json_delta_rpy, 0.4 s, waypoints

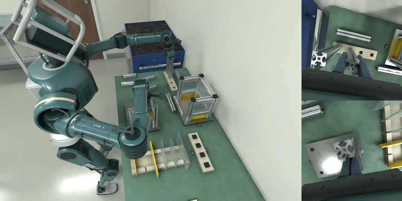R 409 -112 143, 15 0 -99, -1 -100 0, 4. L 666 309 162, 25 -1 -97, -1 -100 0, 28. Base. Camera 302 -679 857, 14 67 -73, 98 -21 0

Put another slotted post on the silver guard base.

{"right": {"position": {"x": -0.1, "y": 0.2, "z": -50.3}, "rotation": {"roll": 0.0, "pitch": 0.0, "yaw": 0.1}, "grip": 0.00}, "left": {"position": {"x": -0.3, "y": 0.2, "z": 0.9}, "grip": 0.00}, "base": {"forward": -0.1, "left": -0.2, "turn_left": 0.0}}
